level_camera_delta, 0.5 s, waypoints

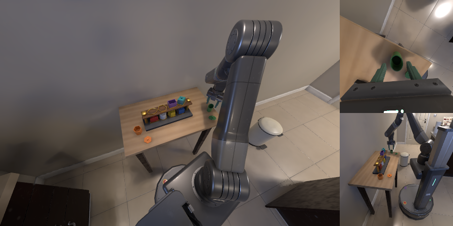R 314 633 570, 0 100 0, 79 0 -61, 56. Base. Head 54 52. Camera 1519, 0 79 61, 100 0 0

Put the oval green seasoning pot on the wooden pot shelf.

R499529500500499501500 B500500500
